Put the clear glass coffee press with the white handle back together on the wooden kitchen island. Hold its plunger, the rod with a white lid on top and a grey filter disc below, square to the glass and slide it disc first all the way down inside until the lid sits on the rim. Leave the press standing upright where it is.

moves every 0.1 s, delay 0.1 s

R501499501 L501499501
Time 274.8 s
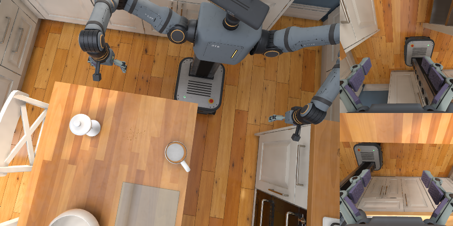C579 R439715338500600500401500516106e448694410 L635755286500600500401500516106e669674357

R501498501 L501498501
R501495501e500495500 L501495501e499495499
R501490502e500492500 L501491501e500491499
R501485502e499487500 L501485501e500485499
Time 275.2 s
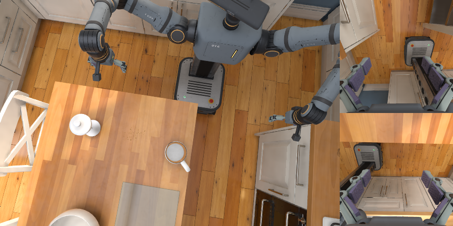C579 R439713338500600500401500516106e448693410 L636753286500600500401500516106e669673357

R500481502e500481500 L500481501e500481499
R500476501e502475500 L500476501e498476500
R500471501e504468500 L500471501e497473501
R501468501e506464501 L501468501e497471502
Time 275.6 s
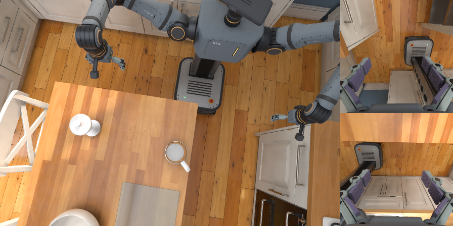C579 R439706338500600500401500516106e448685410 L635746286500600500401500516106e668666357

R501469501e504468500 L501470501e498472501
R501472501e501472500 L501473501e500473500
R501472501e500473500 L501473501e500473499
R501472501e500473500 L500473501e500473499
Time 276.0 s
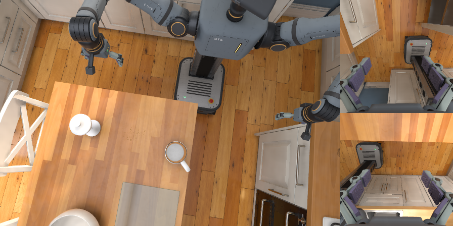C579 R439696338500600500401500516106e449675410 L636736286500600500401500516106e668656357

R501472501e500472500 L501472501e499472500
R501473501e499474499 L501473502e500473499
R501471501e501471500 L501471502e499472500
R500472501e500472500 L501472501e499472500
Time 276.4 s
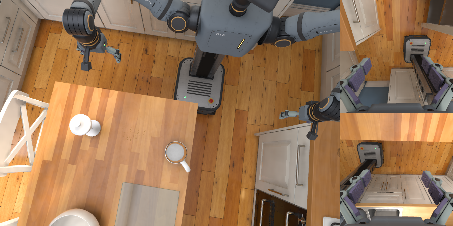C579 R439688338500600500401500516106e449668410 L636728286500600500401500516106e668649357

R500473501e500473500 L501473501e499473499
R501473501e500473500 L501473501e499473499
R501473501e500474500 L500473501e499473499
R501472502e501472500 L500472501e499472500
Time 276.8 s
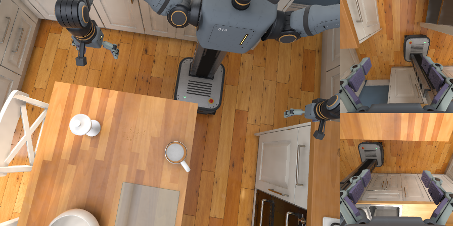C579 R439678338500600500401500516106e449656410 L635717286500600500401500516106e668638358

R501473502e500473500 L501473501e499473499
R501473502e500474500 L501474501e500474499
R501473501e500473500 L501473501e500473499
R501472501e500472500 L501472501e499472499
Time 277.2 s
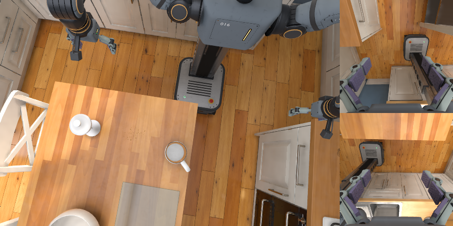C579 R439669338500600500401500516106e449647410 L635709286500600500401500516106e668629357

R500472501e500471499 L501472501e499472500
R500472501e501472500 L501472502e499473500
R501474502e499475500 L500474502e500474499
R501473502e500474500 L500474502e499473499
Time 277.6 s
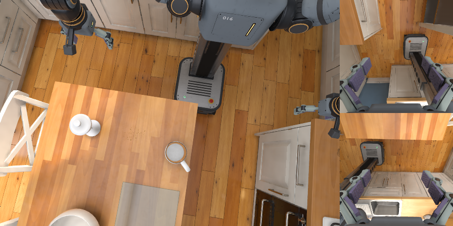C579 R439660338500600500401500516106e449640410 L636700286500600500401500516106e668622358

R501473502e500473500 L501473501e499473499
R501473501e501472500 L501473501e499473499
R501474501e500474499 L501474501e500474499
R501474501e500474499 L501474501e500474499
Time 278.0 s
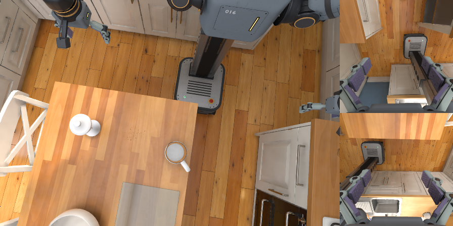C579 R439652338500600500401500516106e449632410 L635692286500600500401500516106e668613358

R501473501e500474500 L501474501e500474499
R501475502e498476499 L501475501e500474498
R501478502e495482499 L501479502e501476497
R501483502e495487499 L501484502e502481497
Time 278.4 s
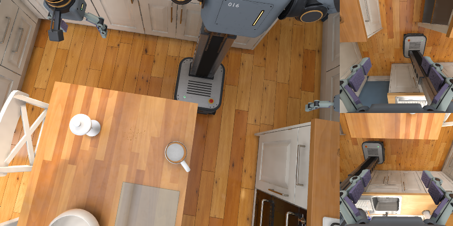C579 R439643338500600500401500516106e449623410 L635683286500600500401500516106e668604357

R500489501e497490499 L501489501e501487498
R501494501
hold
R501498502 L501498502
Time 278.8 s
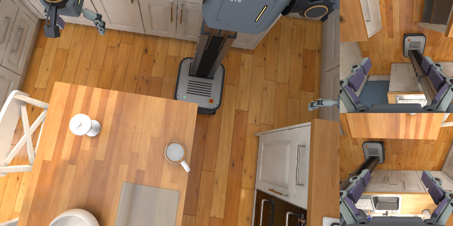C579 R439640337500600500401500516106e447620410 L635680286500600500401500516106e669599357

L501498502
hold
hold
hold
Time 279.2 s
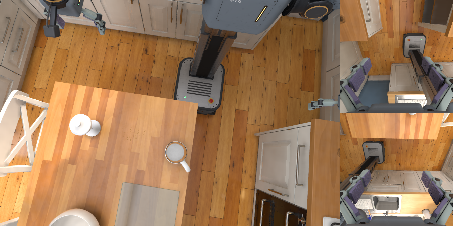C579 R439640338500600500401500516106e448620410 L635680286500600500401500516106e669599357

R500500500
R496505496499502502500
R490513490499505504500
R482524481498509506500
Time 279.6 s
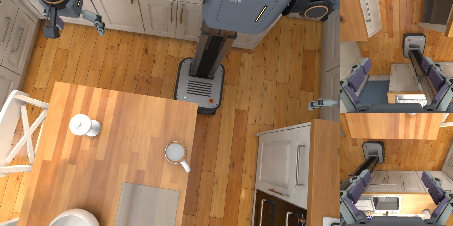C579 R438641337499600500401499517106e447620409 L635680286500600500401500516106e669599357

R474535472496513509500
R467547464494516511500
R462557458492519514500
R460565454489520516500
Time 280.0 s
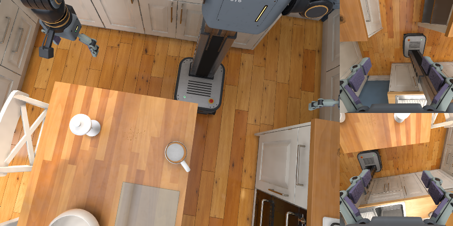C579 R429653327489599497406491532106e444626405 L636680286500600500401500516106e669599357

R460571451487521517500
R464574451484520517500
R468575453481519517500e492557481
R475573455478517517500e495568484
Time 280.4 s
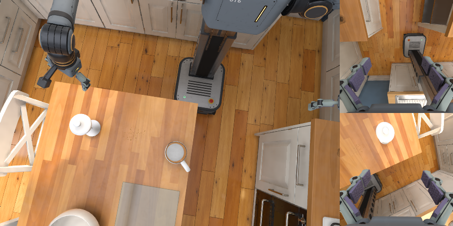C579 R415678310469594488419481556106e439640397 L635680286500600500401500516106e669599357

R482570459477515516500
R489564464477513514500
R496558470477510512500
R502550476478508510500
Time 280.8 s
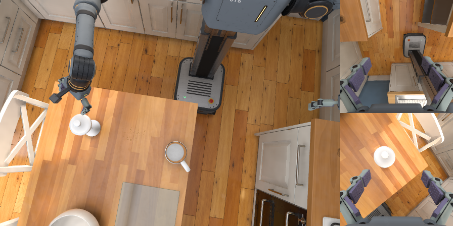C579 R409702297451583474434484573106e438663393 L635680286500600500401500516106e669599357

R505542482480506508500
R508533488483504506500
R508525492486503504500
R507517495490502503500
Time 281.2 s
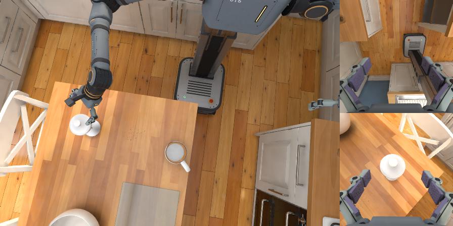C579 R410716290442571461440495580106e442678394 L635680286500600500401500516106e669599357

hold
hold
R501500501
hold
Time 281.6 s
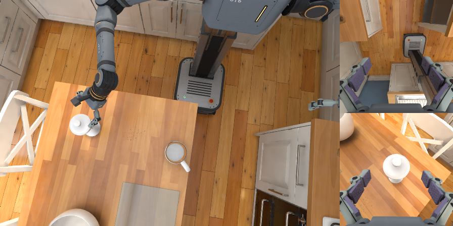C579 R411720289440567457442499581106e444684395 L635680286500600500401500516106e669599357

R501499502
hold
hold
hold
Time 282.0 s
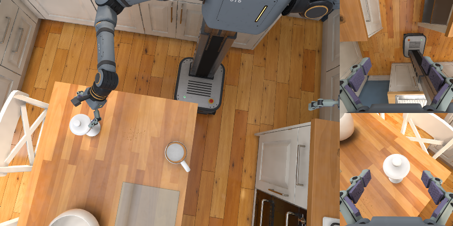C579 R411720289440567457442500581106e444684395 L635680286500600500401500516106e669599357

R501498502
R501497503
hold
R501498503
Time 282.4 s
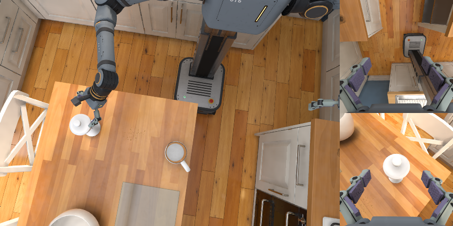C579 R411719289440567457442500581106e444682395 L635680286500600500401500516106e669599357

hold
hold
hold
R500500501499500500490
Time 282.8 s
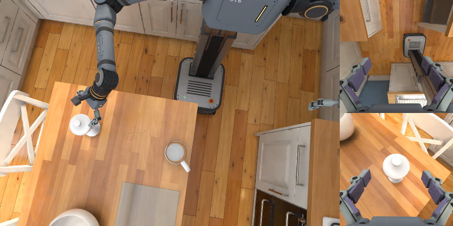C579 R411719289440567457441500581106e444682396 L635680286500600500401500516106e669599357

R499501500499500500479
R497503499
R495505497500500500477
R493508496
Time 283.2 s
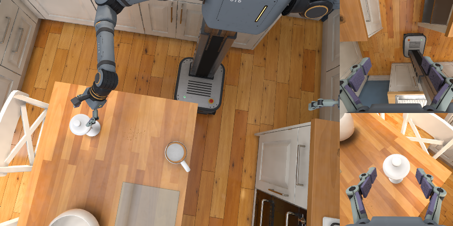C579 R411720289440567456442500581079e444683395 L635680286500600500401500516106e669599357

R492512495500500500490
R491513494
R490514494500500500484
R489514494
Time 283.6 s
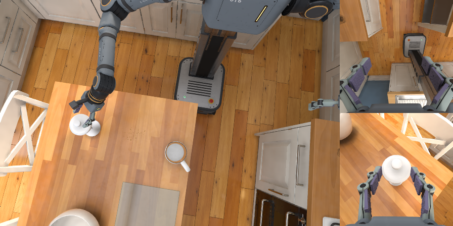C579 R408725287440567457441500581063e447690393 L635680286500600500401500516106e669599357

R489513494500500500491
R489513494
R490512495
R492512495
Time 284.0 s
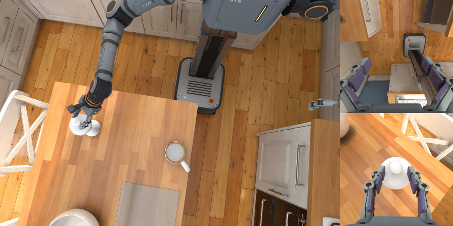C579 R403730284440568457442500581051e452697388 L635680286500600500401500516106e669599357

R493509496
R495506497
R497504499
hold
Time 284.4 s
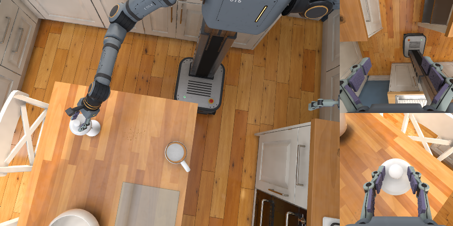C579 R401733282440568457441500581051e454699386 L635680286500600500401500516106e669599357

hold
hold
R500498501500500501496
R500497501500500501492
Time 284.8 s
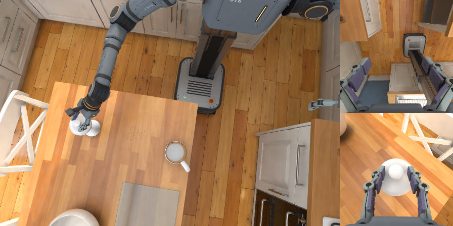C579 R401734282440567457442500581051e454699386 L635680286500600500401500516106e669599357

R501497501
R502497501
hold
R501498501
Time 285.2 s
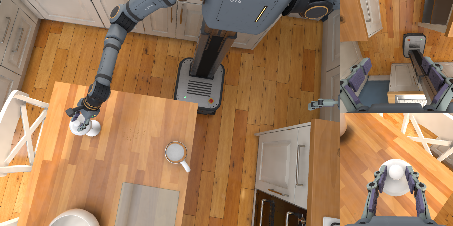C579 R401733282440567457441499581043e454699386 L635680286500600500401500516106e669599357

hold
R500498501499500500495
hold
hold
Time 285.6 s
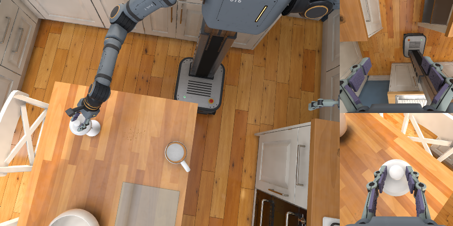C579 R401733282440567457442500581042e454699386 L635680286500600500401500516106e669599357

hold
hold
R501499501500500500496
hold
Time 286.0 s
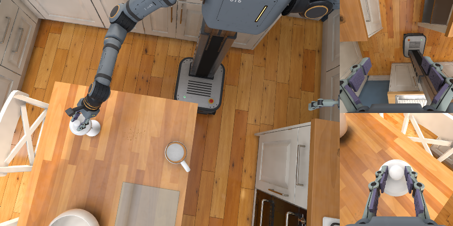C579 R401733282440567456441500581033e454699386 L635680286500600500401500516106e669599357

R501499501500500500496
hold
R501499502500500500495
hold
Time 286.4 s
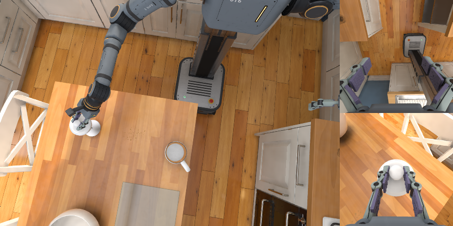C579 R401733282440567456442500581030e454699386 L635680286500600500401500516106e669599357

hold
hold
hold
R500499501500500500490
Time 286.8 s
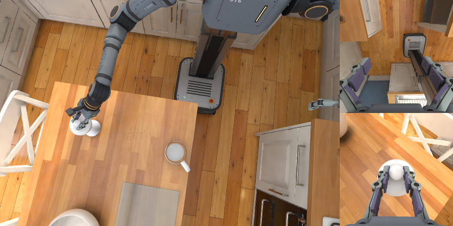C579 R401733282440567456442500581029e454699386 L635680286500600500401500516106e669599357

hold
hold
hold
hold
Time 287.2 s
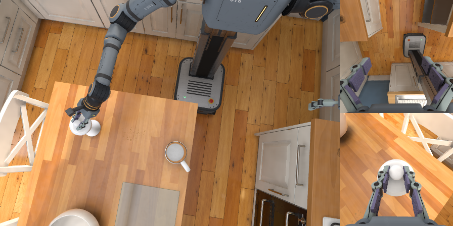C579 R401733282440567456442500581029e454699386 L635680286500600500401500516106e669599357

hold
hold
hold
hold
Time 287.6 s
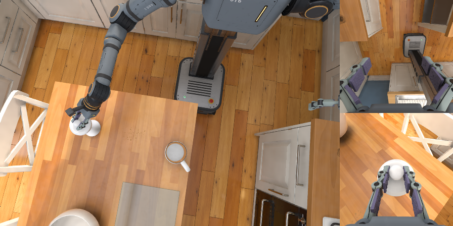C579 R401733282440567456442500581029e454699386 L635680286500600500401500516106e669599357

hold
hold
hold
R501498501
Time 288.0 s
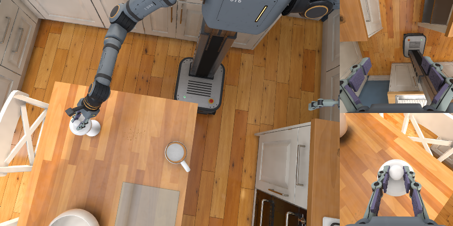C579 R401733282440567456442500581029e454699386 L635680286500600500401500516106e669599357

R501496501
R501493500
R501490500
R502486501500499500500
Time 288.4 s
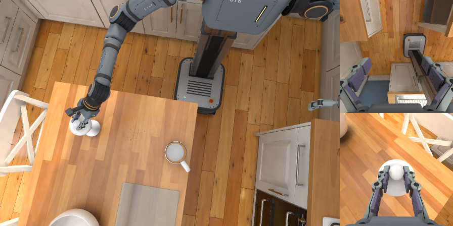C579 R401732282440567456442500581029e454699386 L635680286500600500401500516106e669599357

R504484501
R508481500500498500500
R510479499500497500500
R514476498500496500500
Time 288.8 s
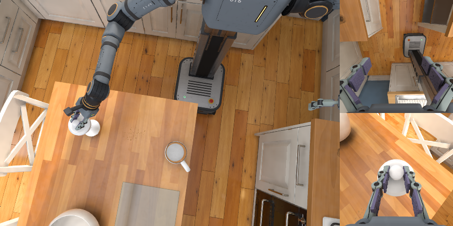C579 R402727281440567456440500580029e452697386 L635680286500600500401500516106e669599357

R517475498500495500500
R520472496500494500500
R523471495500493500500
R526470494500493500500
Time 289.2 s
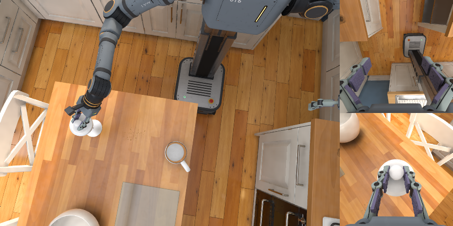C579 R408719280443567452436500576029e450693387 L635680286500600500401500516106e669599357

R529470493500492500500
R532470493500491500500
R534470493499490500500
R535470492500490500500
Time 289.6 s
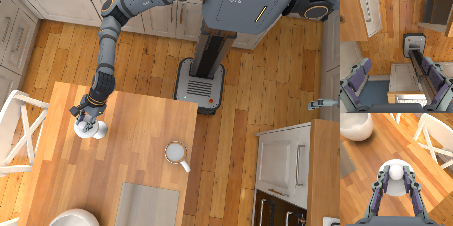C579 R419708277449567446428500569029e448690386 L635680286500600500401500516106e669599357

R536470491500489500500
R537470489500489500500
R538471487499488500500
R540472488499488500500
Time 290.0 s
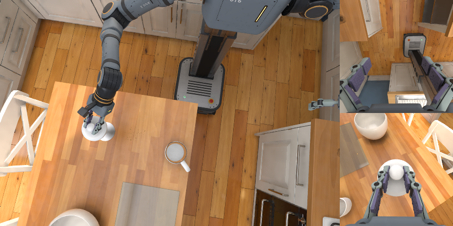C579 R430699274455567441420500560029e449692383 L635680286500600500401500516106e669599357

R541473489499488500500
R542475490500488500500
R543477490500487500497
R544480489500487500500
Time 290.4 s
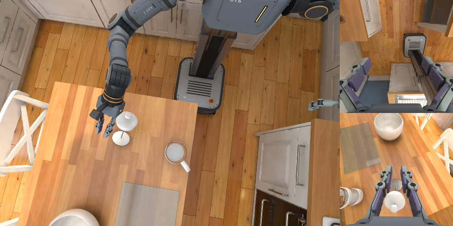C579 R445690269465567435412500547020e455698372 L636680286500600500401500516106e669599357

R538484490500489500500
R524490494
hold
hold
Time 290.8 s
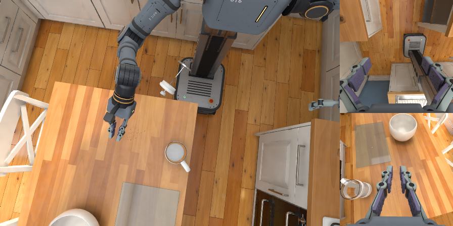C579 R455686266471567432408500538016e462702365 L636680286500600500401500516106e669599357

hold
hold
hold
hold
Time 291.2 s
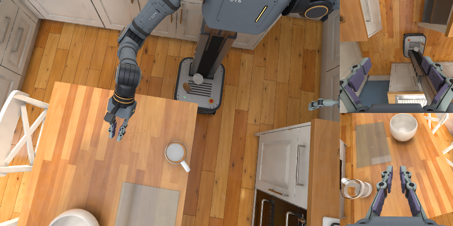C579 R455686266472567432408500538016e462702365 L635680286500600500401500516106e669599357

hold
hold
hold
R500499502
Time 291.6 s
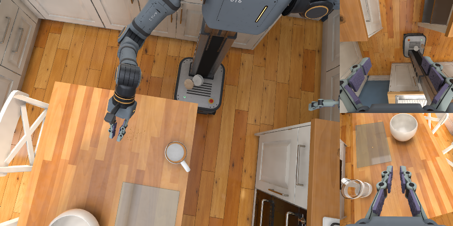C579 R455686266472567432408500538016e462702365 L636680286500600500401500516106e669599357

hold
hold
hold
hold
